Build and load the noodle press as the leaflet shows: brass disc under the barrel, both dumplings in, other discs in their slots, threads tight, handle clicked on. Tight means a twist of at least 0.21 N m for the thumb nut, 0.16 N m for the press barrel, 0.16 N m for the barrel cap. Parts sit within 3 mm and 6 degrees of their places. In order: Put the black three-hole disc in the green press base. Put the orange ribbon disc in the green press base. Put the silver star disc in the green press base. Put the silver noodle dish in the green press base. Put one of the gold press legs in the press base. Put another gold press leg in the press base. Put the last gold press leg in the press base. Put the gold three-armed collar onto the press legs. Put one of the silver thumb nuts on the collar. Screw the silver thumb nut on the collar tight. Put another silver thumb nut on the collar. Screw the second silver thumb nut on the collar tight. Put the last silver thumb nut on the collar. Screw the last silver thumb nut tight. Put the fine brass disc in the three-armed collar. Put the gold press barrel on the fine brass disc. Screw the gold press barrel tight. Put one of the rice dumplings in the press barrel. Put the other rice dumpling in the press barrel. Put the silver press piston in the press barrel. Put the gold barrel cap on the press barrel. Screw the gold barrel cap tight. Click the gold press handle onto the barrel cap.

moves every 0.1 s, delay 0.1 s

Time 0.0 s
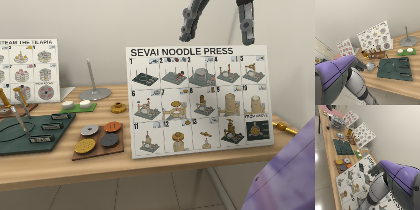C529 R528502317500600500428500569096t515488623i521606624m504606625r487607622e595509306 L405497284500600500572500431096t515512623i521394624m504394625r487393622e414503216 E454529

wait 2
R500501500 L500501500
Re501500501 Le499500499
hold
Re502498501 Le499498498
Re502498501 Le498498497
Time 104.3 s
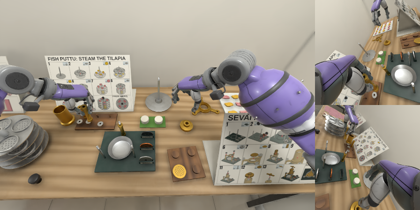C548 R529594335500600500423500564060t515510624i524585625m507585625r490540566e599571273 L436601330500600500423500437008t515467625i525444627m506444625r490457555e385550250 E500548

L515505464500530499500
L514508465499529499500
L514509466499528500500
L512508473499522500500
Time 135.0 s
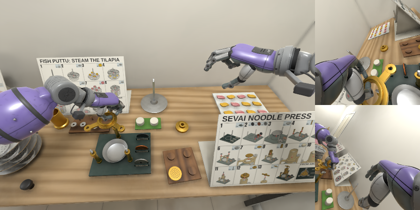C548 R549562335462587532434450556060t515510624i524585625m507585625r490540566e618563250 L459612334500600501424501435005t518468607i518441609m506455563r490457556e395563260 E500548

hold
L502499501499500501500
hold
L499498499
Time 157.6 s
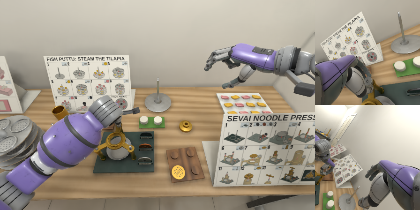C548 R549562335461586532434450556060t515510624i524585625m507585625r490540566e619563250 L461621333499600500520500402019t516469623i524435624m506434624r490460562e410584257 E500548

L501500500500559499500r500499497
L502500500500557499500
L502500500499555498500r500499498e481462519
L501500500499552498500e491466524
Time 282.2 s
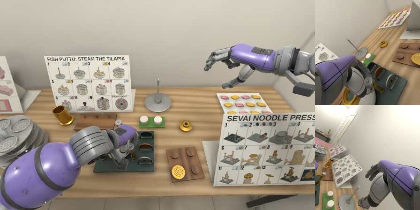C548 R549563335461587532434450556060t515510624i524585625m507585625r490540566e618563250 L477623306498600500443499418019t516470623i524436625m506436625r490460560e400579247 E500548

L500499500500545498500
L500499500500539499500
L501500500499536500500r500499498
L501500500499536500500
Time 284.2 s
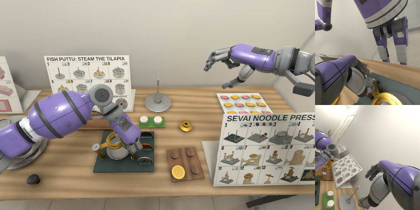C548 R549563335461587532434450556060t515510624i524585625m507585625r490540566e618563250 L478623307501600500420500560019t521470623i524435625m505438624r490457556e409571272 E500548

Lt499501500i499499500m499498500
Lt499501500i499498500m500498500
Lt499501500i500497500m500497500
Lt499502500i500497500m500497500
Lt498502500i500499500
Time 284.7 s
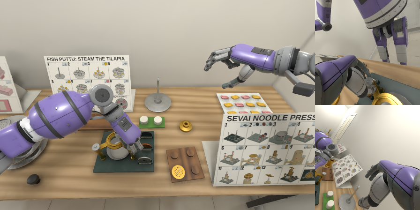C548 R549562335461587532434450556060t515510624i524585625m507585625r490540566e618563250 L478623307501600500420500560025t521473624i523432625m504434624r490457556e409571272 E500548

L499498500t498505500i500498500m500496500r500501502
L499494500t497504500i500498500m501496500r500501505
L500487500t497503500i500498500r500503506
L502480499t497501501m501498501r500502506
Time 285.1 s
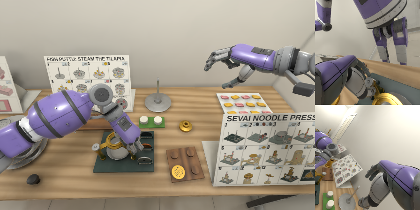C548 R549562335461587532434450556060t515510624i524585625m507585625r490540566e618563250 L478622307500600500420500560032t519477624i523430625m505430624r490458558e409570272 E500548

L508476497500497500500t498503501i500496501m501496501r500501505
L520479494500490500500i500496500
L532485490500484500500t499503500i500496500m501496500
L543488486500479499500t499505500i500495500m500495500r500500501
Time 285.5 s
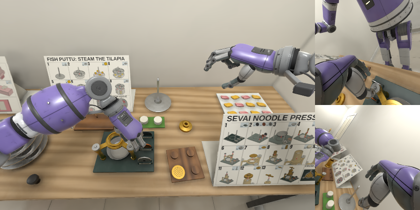C548 R549562335461587532434450556060t515510624i524585625m507585625r490540566e618563250 L481613305500600500416500555039t516480625i523426626m506426625r490460565e409568274 E500548

L548492484499476499500t499503500i500498500m500498500
L550503482499474499500t500506500i500494500m500494500
L548514483500474499500t500503500i500498500m500498500
L545524485500473499500t500506500i500494500m500494500
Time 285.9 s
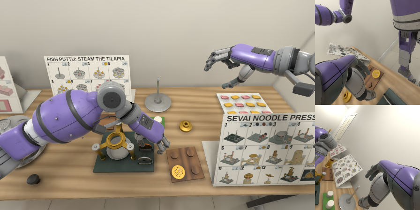C548 R549563335461587532434450556060t515510624i524585625m507585625r490540566e618563250 L503611298500600500402500520051t515486625i523420625m506420625r490460566e416576274 E500548

L541530486500475499500t500502500i500498500m500498500
L536531487500478499500t500505500i500495500m500495500
L531528489501481499500t500503500i500497500m500497500
L522521493501486499500t500504500i500496500m500496500
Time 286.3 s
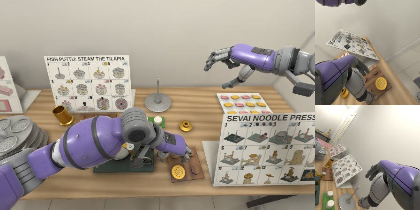C548 R549563335461587532434450556060t515510624i524585625m507585625r490540566e618563250 L520623293502600499401501486060t515491625i523416625m506415625r490460566e427588268 E500548

L515515494501491500500
L507508497500495500500
hold
hold
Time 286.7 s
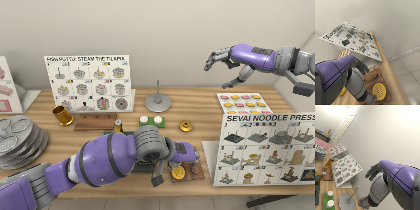C548 R549562335461587532434450556060t515510624i524585625m507585625r490540566e618563250 L525628291502600500403502474065t515493625i523413625m506413625r490460566e430591265 E500548

hold
hold
L500509501
L499518501
L499525501501500500500
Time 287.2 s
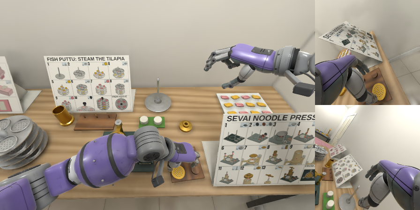C548 R549563335461587532434450556060t515510624i524585625m507585625r490540566e618563250 L525630291502600500403502474066t515493625i523413625m506413625r490460566e430592263 E500548

L499529502
L499529501
L499525501
L499519501
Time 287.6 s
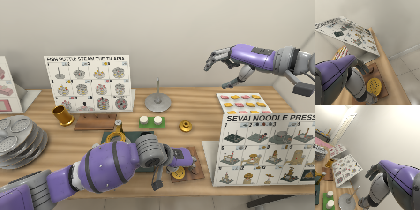C548 R549563335461587532434450556060t515510624i524585625m507585625r490540566e618563250 L525640292502600501403502474066t515493625i523413625m506413625r490460566e431593261 E500548

L500515500
L500508500
L500503500
hold
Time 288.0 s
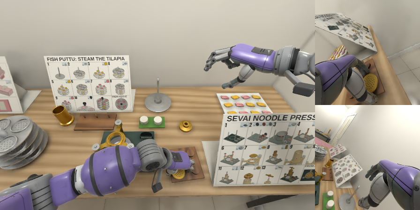C548 R549562335461587532434450556060t515510624i524585625m507585625r490540566e618563250 L524647292502600501403502474066t515493625i523413625m506413625r490460566e431594259 E500548

hold
hold
L500499500
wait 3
Lt500496500i500505500m500505500
hold
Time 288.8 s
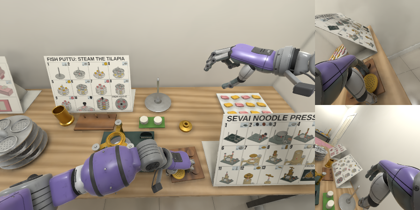C548 R549563335461587532434450556060t515510624i524585625m507585625r490540566e618563250 L524647292502600501403502474065t515493625i523413625m506413625r490460566e431594259 E500548

Li500505500m500505500
Lt500497500i500505500m500505500
Lt500497500i500505500m500505500
Lt500497500i500505500m500505500
